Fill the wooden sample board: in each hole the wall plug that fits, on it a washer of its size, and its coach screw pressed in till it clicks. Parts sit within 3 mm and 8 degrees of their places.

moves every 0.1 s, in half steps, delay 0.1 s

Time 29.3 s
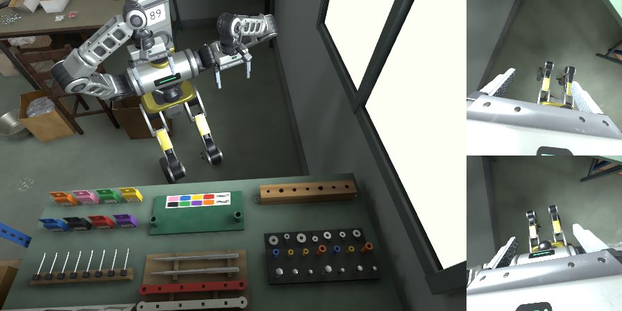C554 R424642442500600500410500457110e363622423 L490660455500600500410500457110e525638509

hold
B502500504
B506500513
B511500526
B516501538
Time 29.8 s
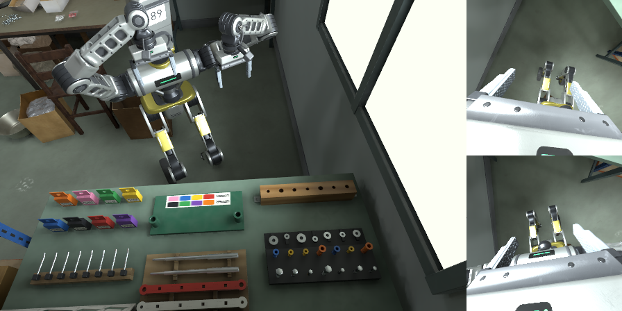C554 R426642441500600500411500454110e365622422 L493660456500600500411500454110e525638510

L502500501 B521501549
R503500500 B525501558
B529501566
B531502571
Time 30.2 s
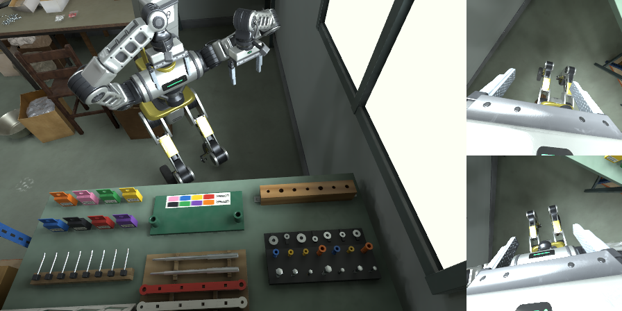C554 R442642437500600500419500441110e382622409 L505660462500600500419500441110e528638520

B532503574
L501500502 B531503574
B530502572
B529502568
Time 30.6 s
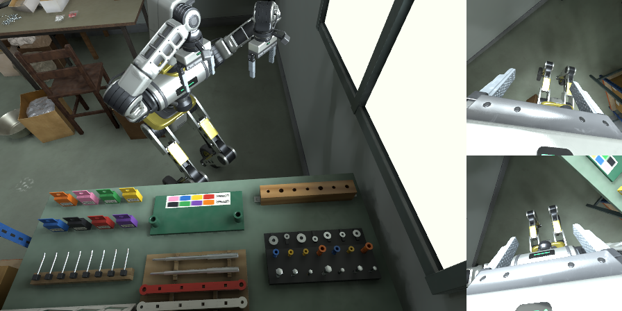C554 R468642435500600500437500423110e421622392 L523660475500600500437500422110e530638539

B527501562
B523501554
B518501544
B513501532
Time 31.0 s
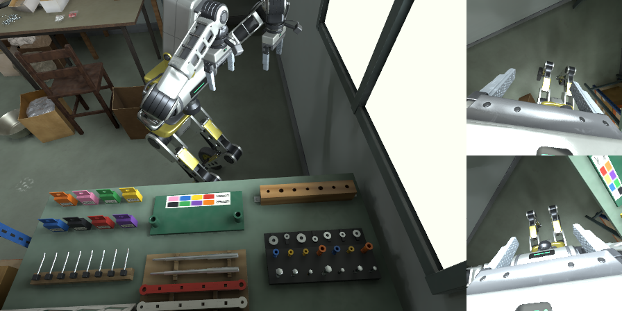C554 R485642438500600500451500413110e446622387 L532660486500600500451500413110e529638550

L499500498 B508500519
hold
R498500499 B502500496
B505500487
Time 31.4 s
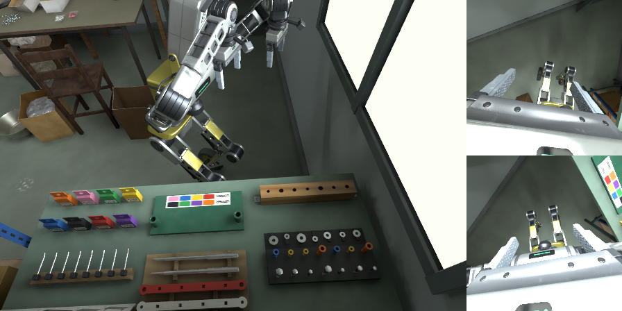C554 R488642439500600500454500411110e451622387 L534660488500600500454500411110e528638552

B508500478
L501502498 B511499470
L499500498 B514499462
R499500498 B517499454
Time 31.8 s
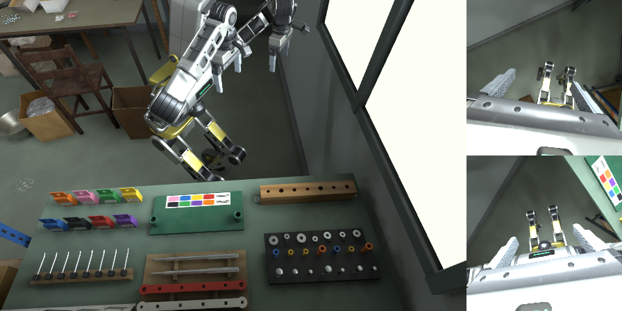C554 R488642431500600500446500416110e446622383 L538660477500600500446500416110e539638541

B519500447
L499500498 B521499441
B524499436
B525498431
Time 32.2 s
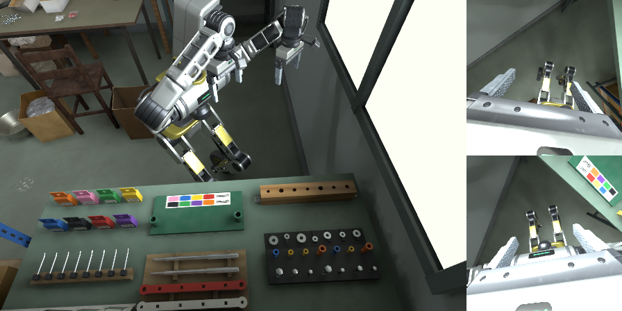C554 R486642417500600500432500427110e436622377 L543660453500600500432500427110e555638516

B526498427
B528498423
B529498421
B529498419
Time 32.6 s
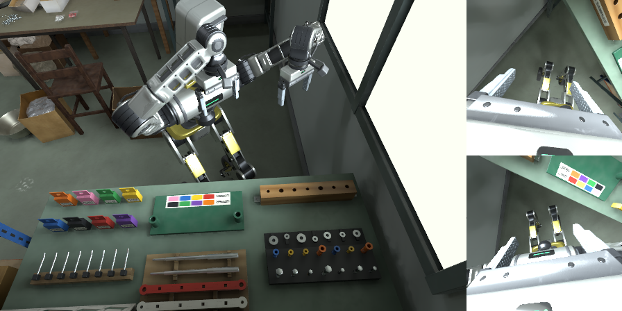C554 R480642402500600500418500442110e425622373 L544660425500600500418500442110e567638489

R497500500 B529498419
B529498420
B528498421
B527498423
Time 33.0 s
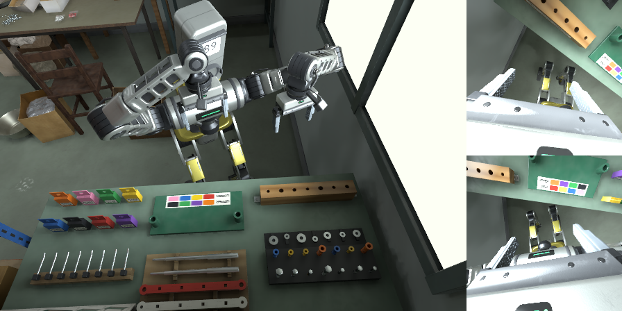C554 R470642385500600500407500464110e409622371 L537660392500600500407500464110e575638449

B526498427
B525498431
B523498436
B521499441
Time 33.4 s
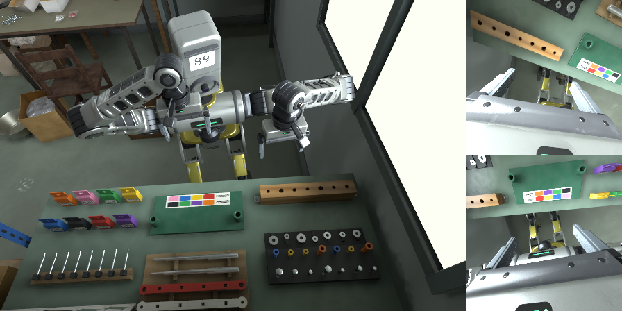C554 R455643372500600500401500488110e392622374 L522660362500600500401500488110e572638403

B519499447
R502500501 B516500455
B514500463
B511500470
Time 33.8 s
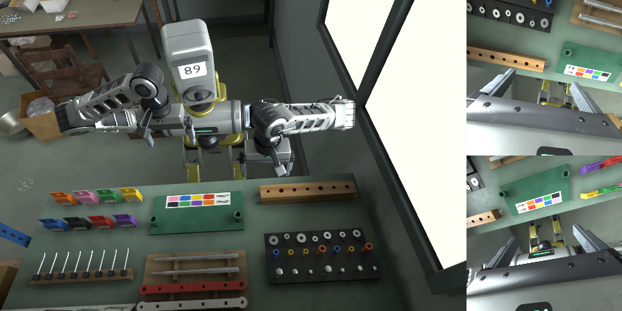C554 R447643367500600500400500501110e385622376 L512660348500600500400500501110e567638384

L502500500 B508500478
B504500487
R502498500
hold
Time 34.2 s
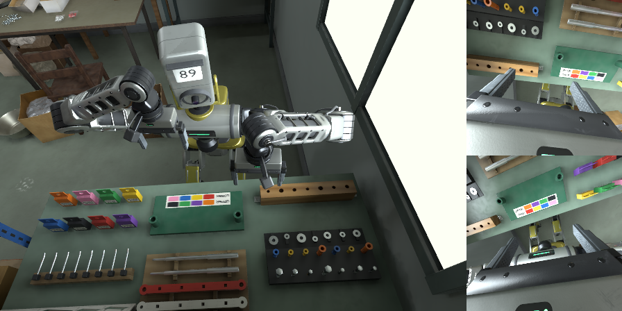C554 R443643365500600500400500507110e381622378 L507660343500600500400500507110e563638373

hold
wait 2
R500498500
R500496500
R500492500e500492500 Le504496501
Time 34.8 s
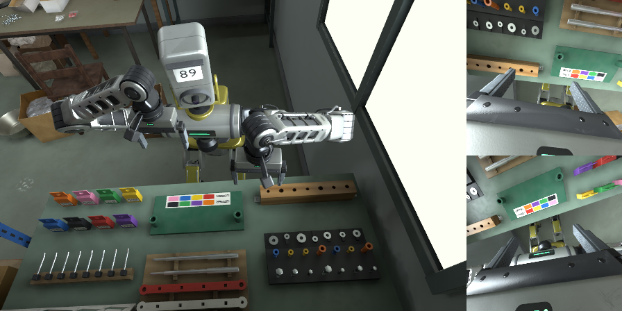C554 R443642365500600500400500507110e381622378 L507660343500600500400500507110e563638373

R500488500e498486500 L500502500e506492501
R500484500e498482500 Le506490499
R500482500e500480500 Le506490499
R500478500e500478500 Le508488501
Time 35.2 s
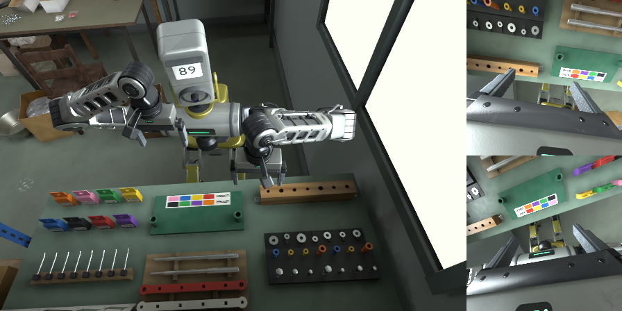C554 R443639365500600500400500507110e381618378 L507660343500600500400500507110e565636373

R500474500e500474500 Le508484501
R500470500e500470500 Le508482499
R500468500e500466500 Le510482499
R500466500e500464500 Le510480499
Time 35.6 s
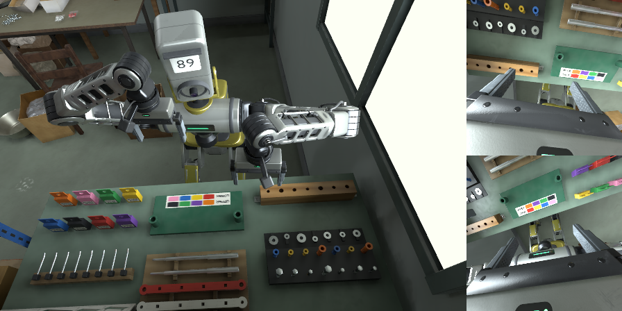C554 R443634365500600500400500507110e381613378 L507660343500600500400500507110e566634373

R500462500e500462500 Le510478499
R500460500e500460500 Le510478499
R500460500e500460500 Le510476499
R500458500e500460500 Le508476499
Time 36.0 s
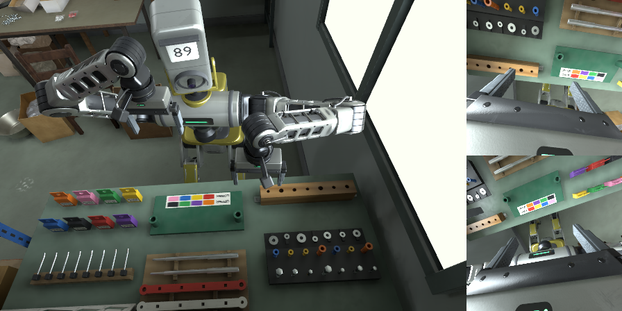C554 R443625365500600500400500507110e381605378 L507660343500600500400500507110e568629373

R500456500e502460500 Le508476499
R500456500e502460500 Le508476501
R500456500e502460500 Le508476499
R500456500e502458500 Le506476499
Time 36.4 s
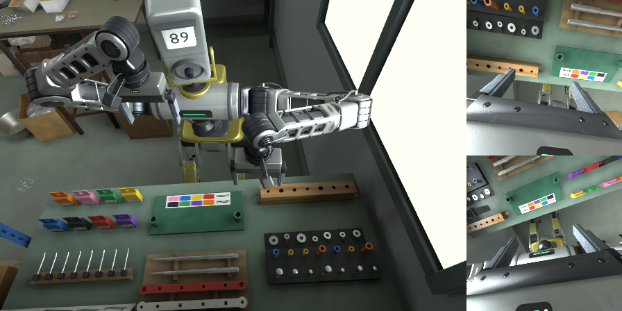C554 R443616365500600500400500507110e381596378 L507660343500600500400500507110e570623373

R500458500e502458500 Le506476499
R500460500e500460500 Le506476499
R500460500e500460500 Le506474499
R500460500e500460500 Le506474499
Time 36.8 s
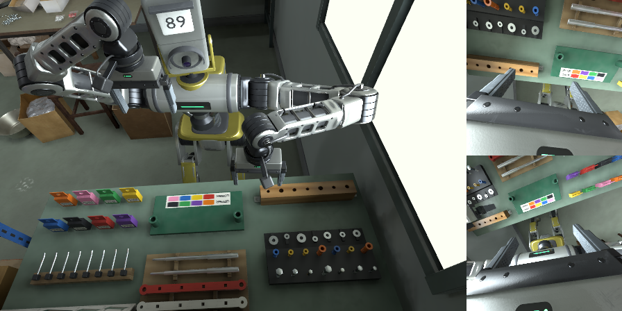C554 R443606365500600500400500507110e382587378 L507660343500600500400500507110e571618373

R500460500e500460500 Le504474499
R500464500e498460500 Le504474499
R500466500e496460499 Le504474499
R500468500e496462497 Le504474499
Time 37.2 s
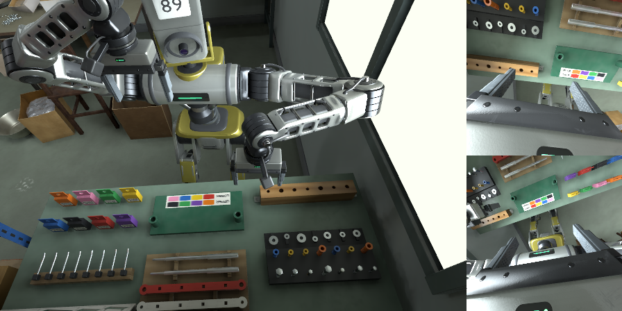C554 R443597365500600500400500507110e381578378 L507660343500600500400500507110e572612372

R500472500e498468498 Le502478498
R500474500e498474500 L500498500e502482498
R500478500e500478500 Le502486498
R500480500e500480500 Le500488500
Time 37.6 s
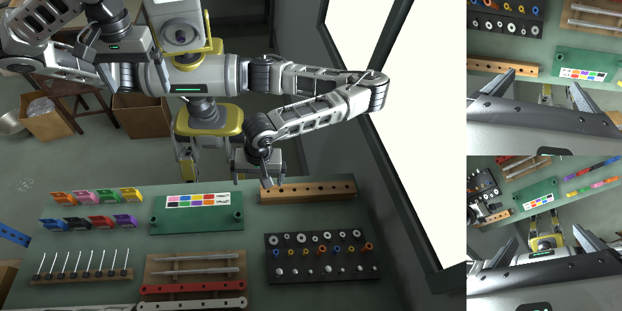C554 R443591365500600500400500507110e381570378 L507660343500600500400500507110e573607372

R500484500e500486500
R500488500e500490500
R500494500e500494500
hold
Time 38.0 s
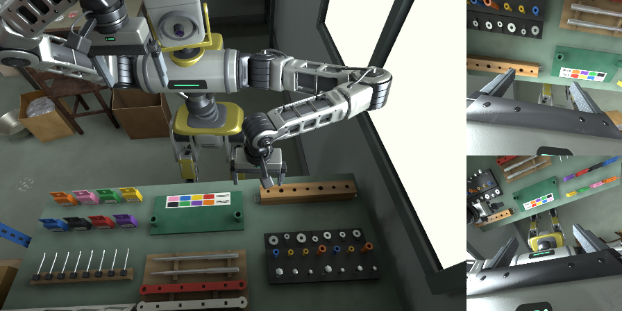C554 R443588365500600500400500507110e381567378 L507660343500600500400500507110e573605372

hold
E502502
R500498500 E519516
E548541
E579568
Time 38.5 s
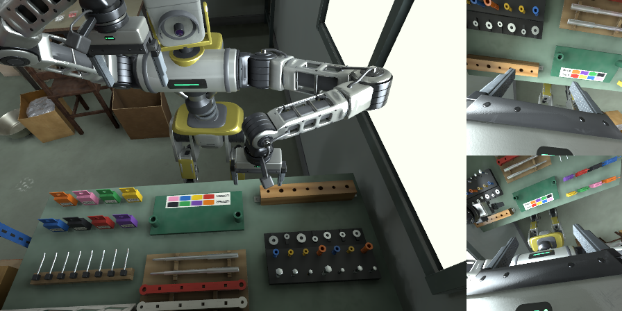C554 R443587365500600500400500507110e381567378 L507660343500600500400500507110e573605372

E599585
E600586
E581569
E549542
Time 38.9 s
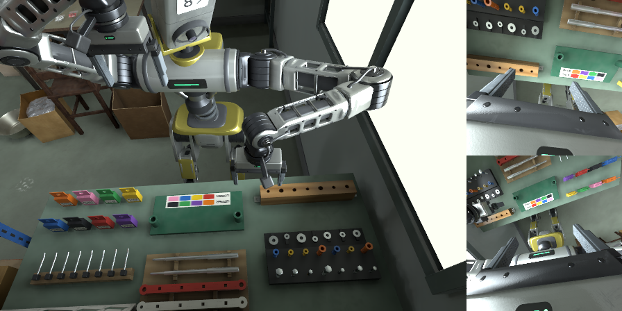C554 R443587365500600500400500507110e381567378 L507660343500600500400500507110e573605372

hold
hold
hold
hold
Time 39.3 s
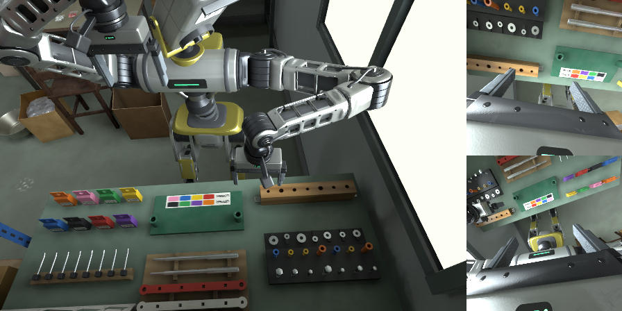C554 R443587365500600500400500507110e381567378 L507660343500600500400500507110e573605372

hold
hold
L502504494500498500460
L506512487500498500460
L509522477500498500460
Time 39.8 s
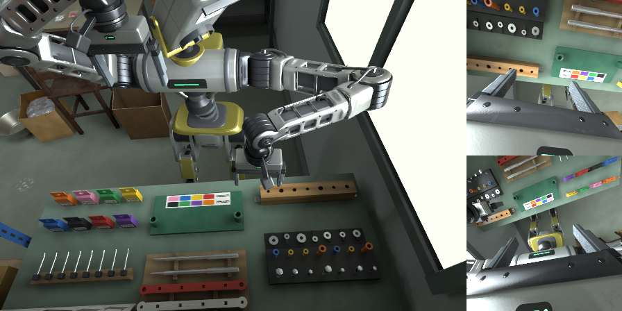C554 R443587365500600500400500507110e381567378 L508661341500600500400500506075e573606372

L513528466500496500460
L515536455500496500466
L518542447
L518544445500498500500
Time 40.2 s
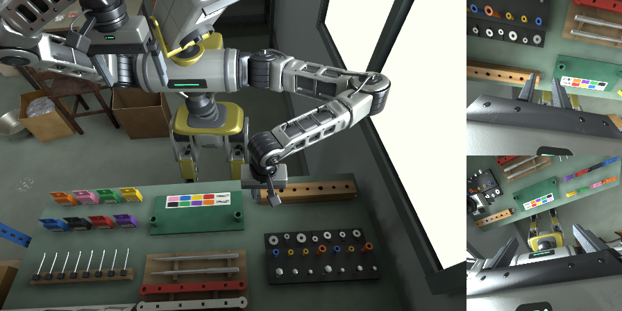C554 R443587365500600500400500507110e381567378 L511668334500600501400500504032e573608370

L518544445500496500500
L518544445
L520544446498496499500e486510483
L518546447e484510481
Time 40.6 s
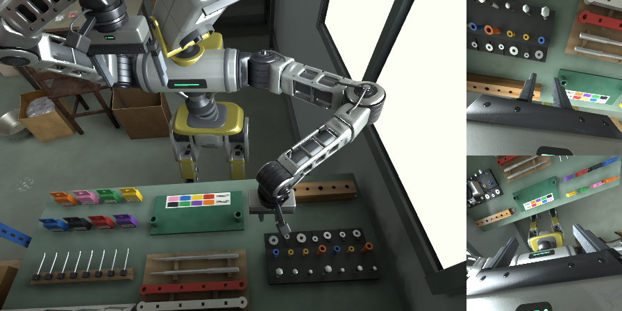C554 R443587365500600500400500507110e381567378 L515678321500600501400500501032e570612367

L517546449497496500500e484518481
L515554458e483522480
L512558468500498500500
L507552477500496500500
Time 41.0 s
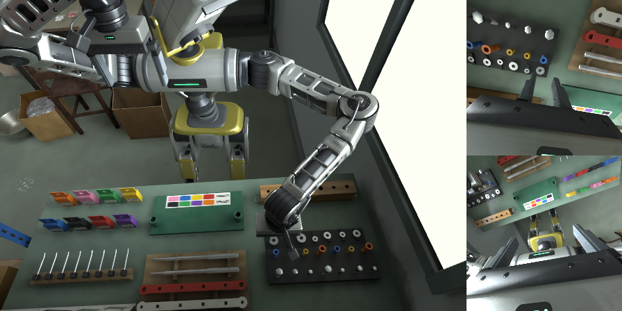C554 R443587365500600500400500507110e381566378 L518689311500600501400500499032e567616362

L505542485
L502528491497496500500
L502516494
hold
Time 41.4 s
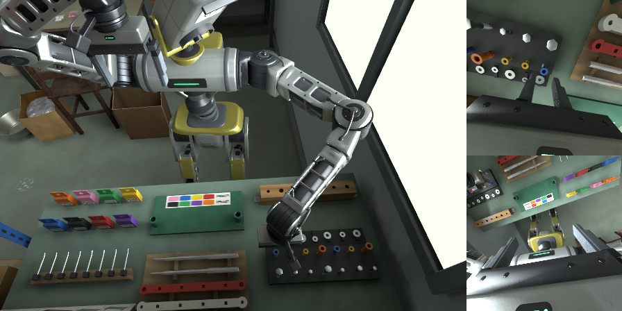C554 R443587365500600500400500507110e381566378 L519697308500600500400500496032e564620360

L498502499500500500500
hold
hold
L500504500
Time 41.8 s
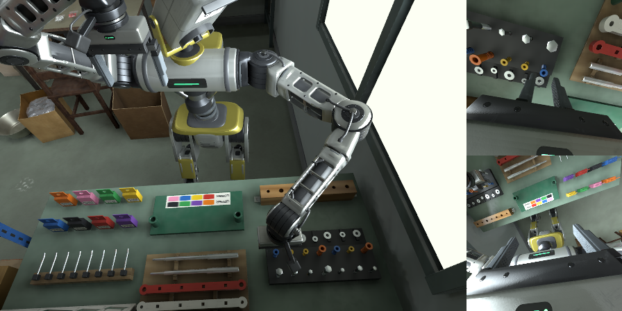C554 R443587365500600500400500507110e381566378 L519698308500600500400500496032e564620360

L500510500
L500518500
L501522498
L501524498
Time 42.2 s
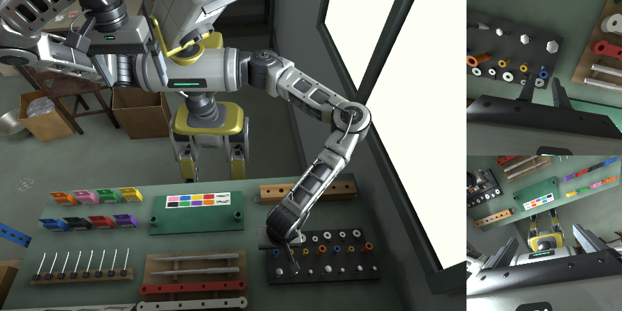C554 R443587365500600500400500507110e381566378 L519701308500600500400500496032e564621359

L500522500
L500518500
L503512500
hold
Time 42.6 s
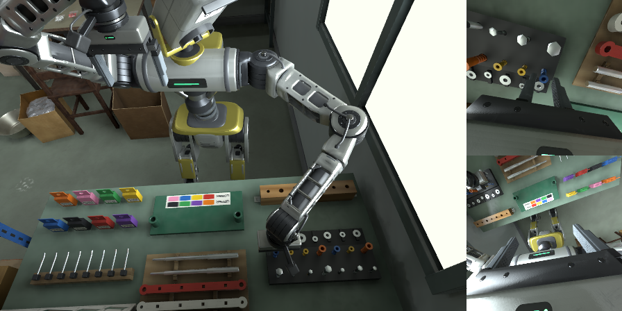C554 R443587365500600500400500507110e381566378 L519705308500600500400500496032e563624359

L500500500
hold
hold
L500500500500500500468
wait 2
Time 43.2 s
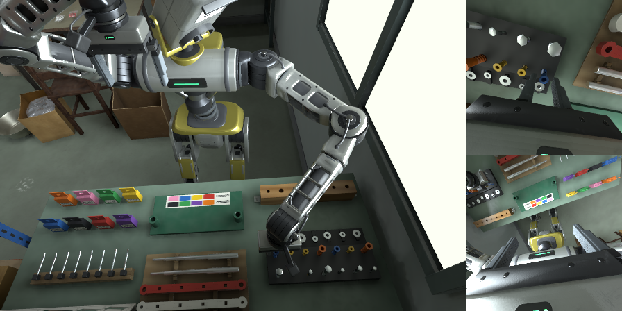C554 R443587365500600500400500507110e381566378 L520705308500600500400500496018e563624359

hold
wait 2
L500492500
L500484500
L500472500e503482500
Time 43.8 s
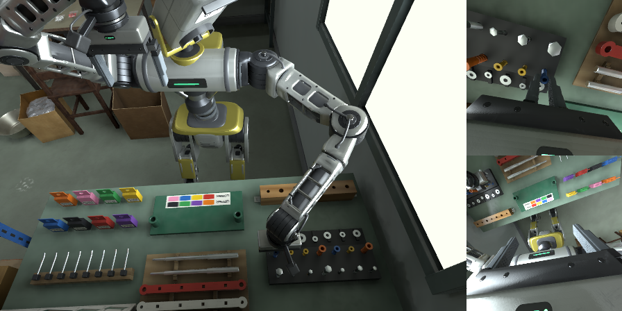C554 R443587365500600500400500507110e381566378 L520704308500600500400500496017e563623359

L502462501
L505450507
L507444516
L514454536502500501500
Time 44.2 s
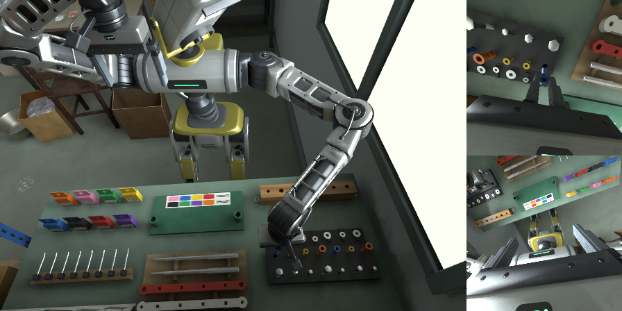C554 R443587365500600500400500507110e381567378 L520695309500600500400500496017e565620360

L523470556
L528482569
L530490573
L530496573e540494558
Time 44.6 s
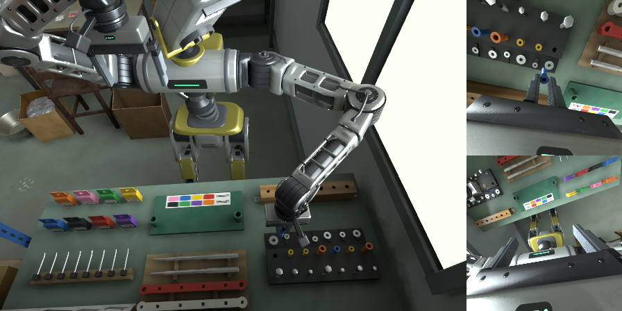C554 R443587365500600500400500507110e381567378 L525689321499600500400499496017e574617370

L530496573e539498562
L530494573
L531496574
L531496571
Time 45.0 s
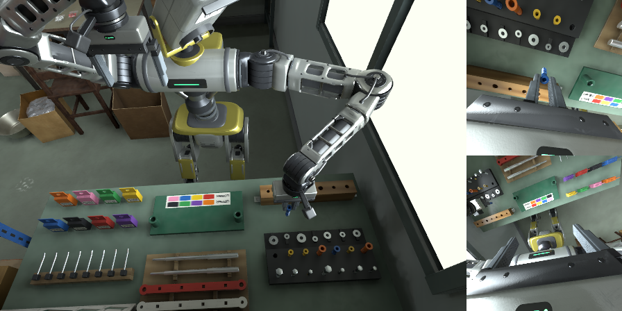C554 R443587365500600500400500507110e381567378 L532687338499600500400499496017e583617384

L528498569
L525500563
L520502557
L515504547
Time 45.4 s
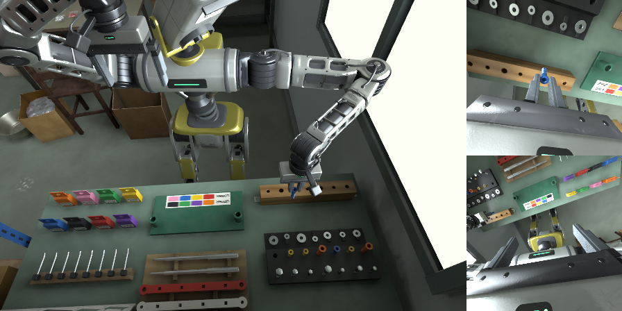C554 R443587365500600500400500507110e381567378 L538687352499600500400499496017e588620401

L511504536
L509502523
L505502515
hold
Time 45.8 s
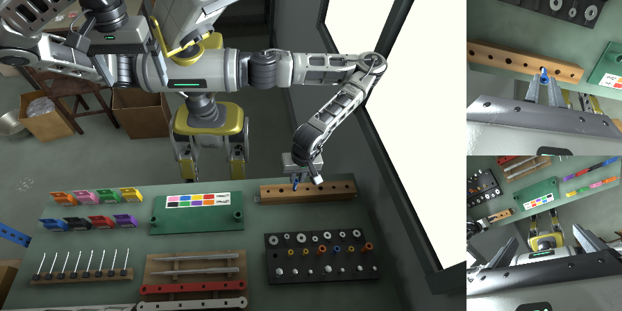C554 R443587365500600500400500507110e381567378 L540688360499600500400499496017e590622411

hold
hold
L502502501
L503506503
L503512505
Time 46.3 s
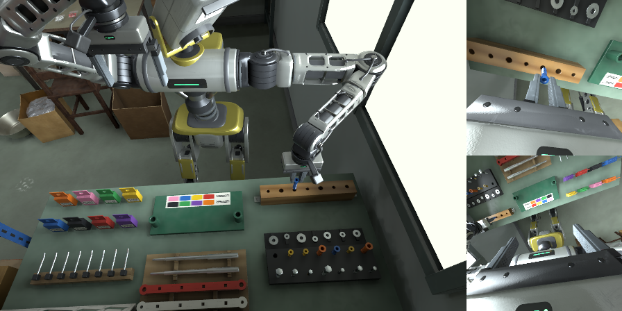C554 R443587365500600500400500507110e381567378 L540688360500600501400500496017e590622412

L505514507
L503510505
L503506503
hold
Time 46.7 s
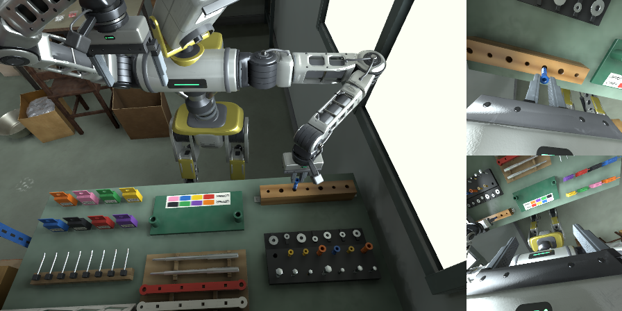C554 R443587365500600500400500507110e381567378 L541691361499600501400499496017e590623413

hold
hold
L498502499
L498504499
L498508499
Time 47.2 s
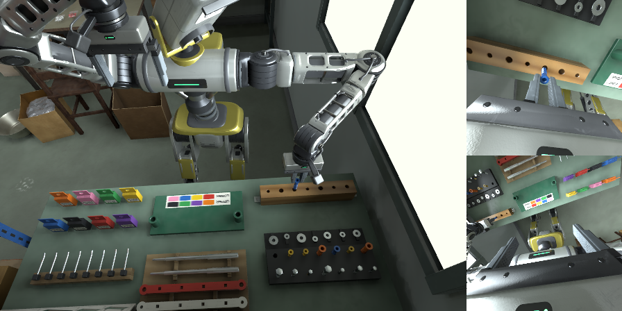C554 R443587365500600500400500507110e381567378 L541691361499600501400499496017e590623413

L498510499
L500510500
L502510501
L502512501
